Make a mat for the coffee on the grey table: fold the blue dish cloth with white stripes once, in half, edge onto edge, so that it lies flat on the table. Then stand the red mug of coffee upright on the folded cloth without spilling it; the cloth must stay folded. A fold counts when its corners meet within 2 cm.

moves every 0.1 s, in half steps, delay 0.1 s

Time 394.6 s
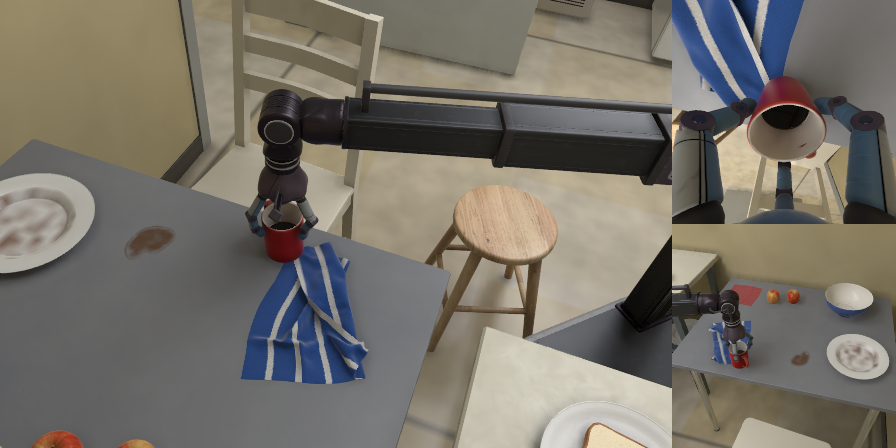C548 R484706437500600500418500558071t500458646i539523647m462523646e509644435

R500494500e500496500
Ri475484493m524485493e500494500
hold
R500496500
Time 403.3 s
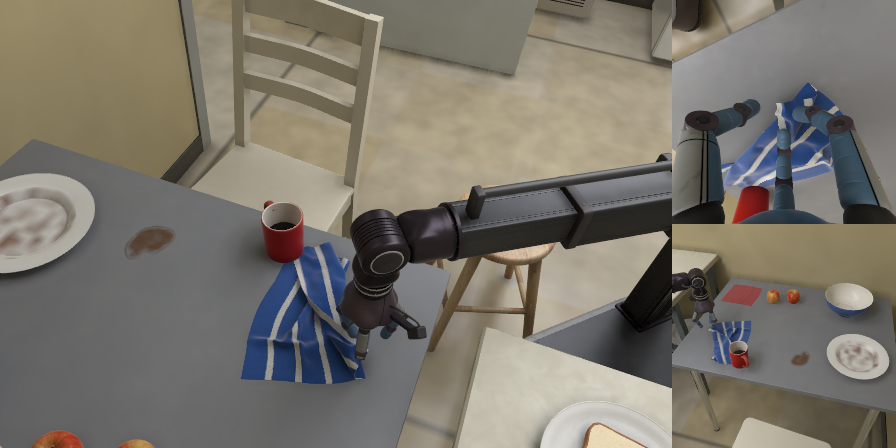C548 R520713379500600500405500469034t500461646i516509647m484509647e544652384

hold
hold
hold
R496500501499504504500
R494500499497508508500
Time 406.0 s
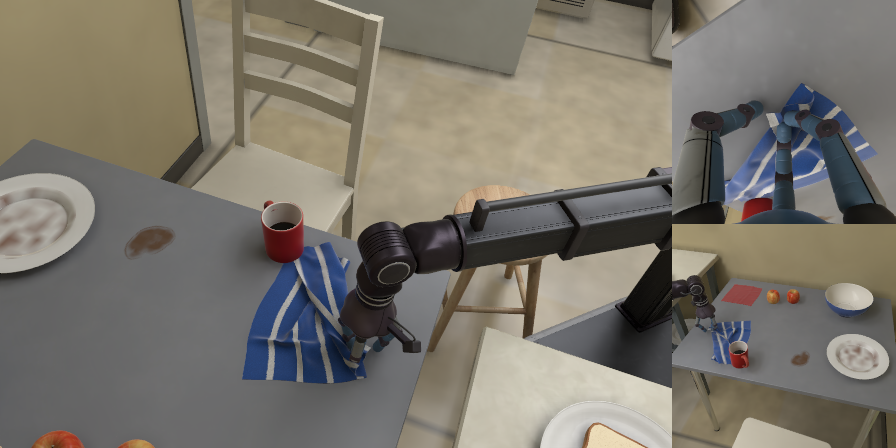C548 R518720378492600498403491478017t500466647i507504647m493504647e547659386

Rt500505500i494497499m506497499
Rt500506500i494497499m506497499
Rt500506499
Rt500506500
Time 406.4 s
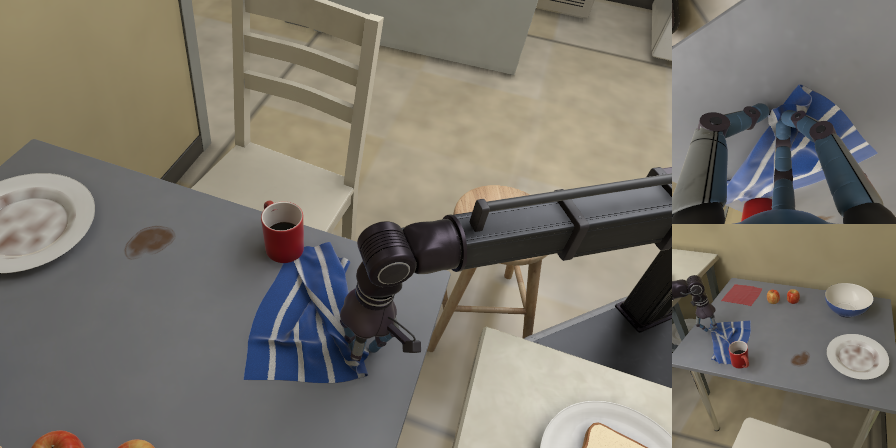C548 R518720378491600498403491478009t500474647i506502649m494502649e547659386

Rt500505500
Rt500505500
Rt500505500
Rt500505500
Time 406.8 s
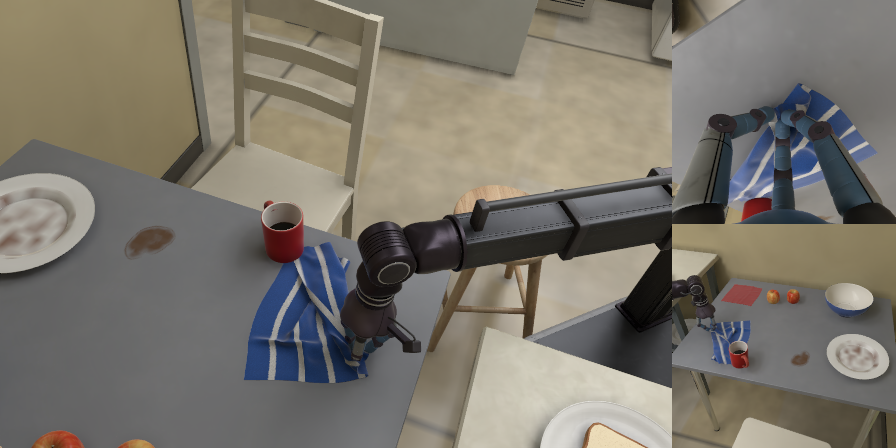C548 R518720378491600498403491478006t500480647i506501649m494501649e547659386

Rt500505500
Rt500505500
Rt500505500
Rt500506500
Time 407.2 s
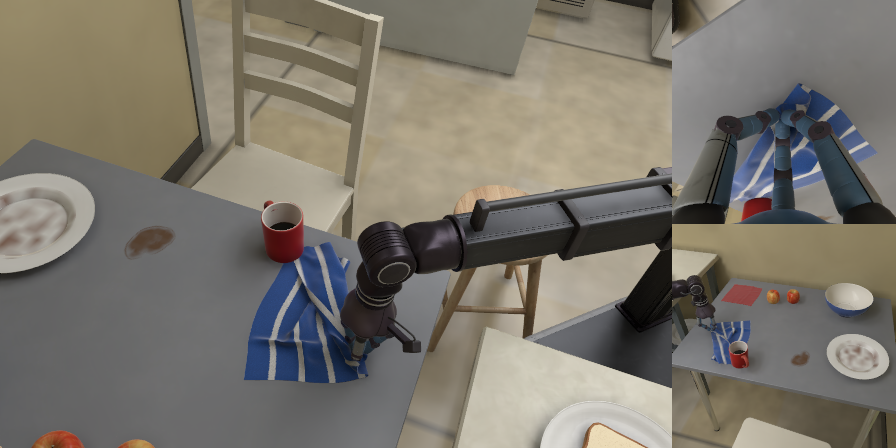C548 R518720378491600498403491478002t500485647i506502649m494502649e547659386

Rt500506499
Rt500503499i493497497m507497497
Rt500509496i485492491m515492491
Rt500515492i477487484m523487484
Rt500519489i472485478m528484478
Rt500519489
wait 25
R500496500
R500486500e500486498
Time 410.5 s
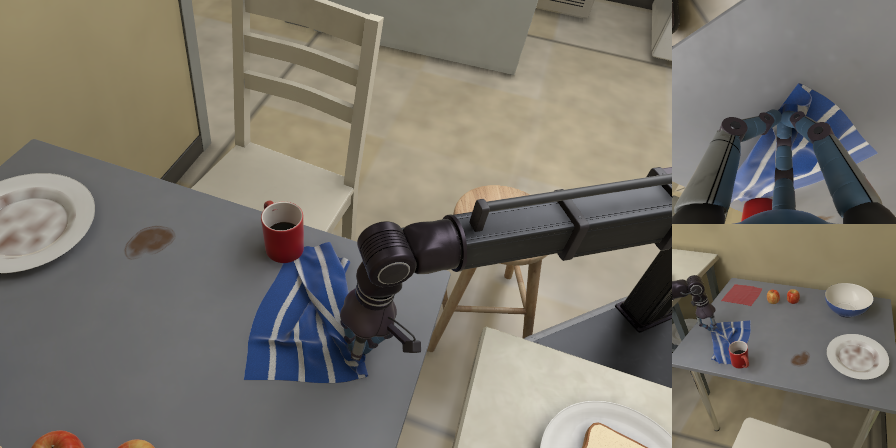C548 R518720378492600498403491478000t500488647i505502649m495503649e547659386

R500476500e500476498
R500474500e500474498
hold
hold
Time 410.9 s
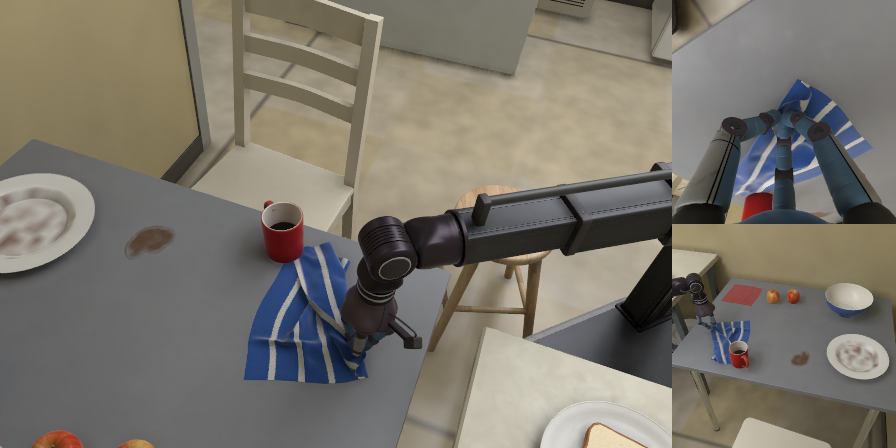C548 R518717378492600498403491478000t500488647i505502649m495503649e547656386

hold
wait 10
R498500500502500498500
R498498498502500500500
R494496497498500514500
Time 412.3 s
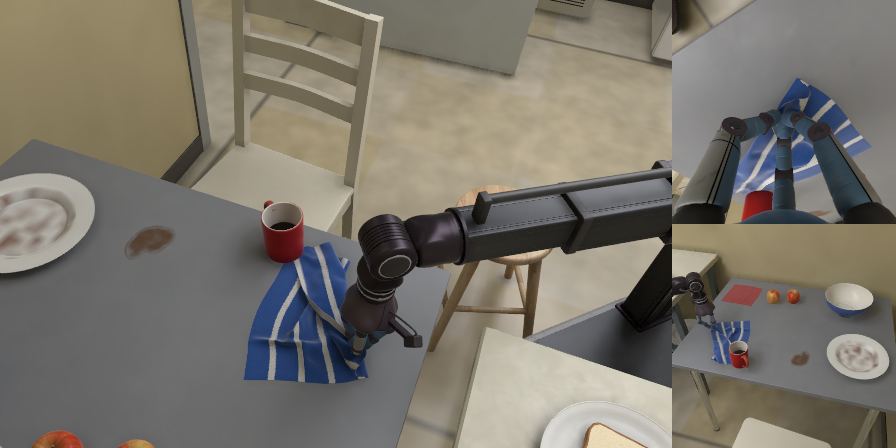C548 R518717378492600498403492478000t500488647i505502649m495503649e547655385

R489490495494500531500
R481482495490500544500
R471474492489500550500
R456466490487500550500
